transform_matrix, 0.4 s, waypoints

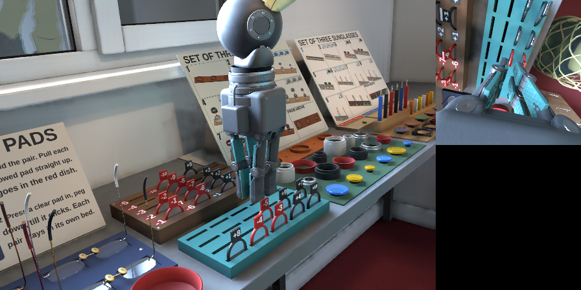R 507 26 61, 1 0 -100, -99 11 -1, 13. Camera 198 463 294, 63 -72 -30, -77 -64 -8
matrix: -0.106 -0.994 0.008 0.507 -0.994 0.106 -0.003 0.026 0.003 -0.008 -1.000 0.061; gripper: 0.013

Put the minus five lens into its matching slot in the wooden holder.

matrix: -0.111 -0.994 0.002 0.506 -0.994 0.111 0.008 0.026 -0.008 -0.002 -1.000 0.037
